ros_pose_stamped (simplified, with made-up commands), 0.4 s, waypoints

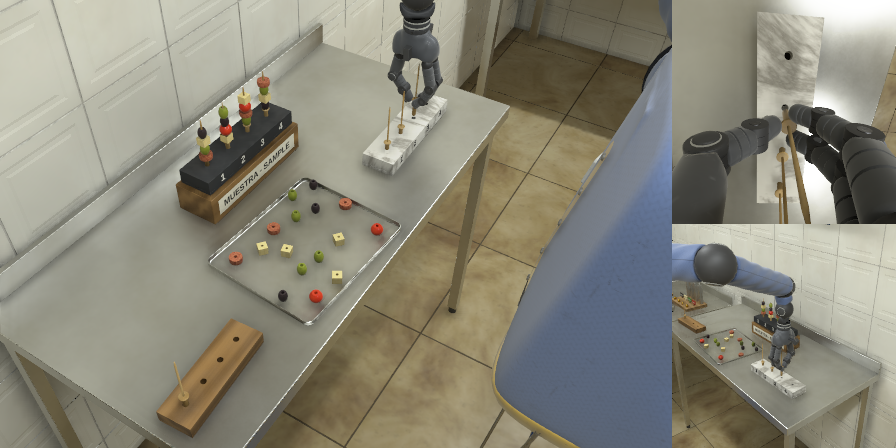R 699 -590 104, -4 -2 -100, -100 -7 4, 5, tips 0 -14 177, 15 14 178, -15 13 178. Base. Camera 46 667 1070, 41 -58 -71, -82 -58 0
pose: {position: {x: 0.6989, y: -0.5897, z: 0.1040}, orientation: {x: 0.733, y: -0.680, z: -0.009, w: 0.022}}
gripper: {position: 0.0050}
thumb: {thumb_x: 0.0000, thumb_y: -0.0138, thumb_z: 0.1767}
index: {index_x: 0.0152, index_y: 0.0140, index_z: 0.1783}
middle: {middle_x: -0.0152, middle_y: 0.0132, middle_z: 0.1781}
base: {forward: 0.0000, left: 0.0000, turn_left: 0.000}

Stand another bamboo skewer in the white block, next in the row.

pose: {position: {x: 0.6993, y: -0.5925, z: 0.0914}, orientation: {x: 0.733, y: -0.680, z: -0.007, w: 0.023}}
gripper: {position: 0.0000}
thumb: {thumb_x: 0.0000, thumb_y: -0.0093, thumb_z: 0.1750}
index: {index_x: 0.0152, index_y: 0.0096, index_z: 0.1772}
middle: {middle_x: -0.0152, middle_y: 0.0101, middle_z: 0.1771}
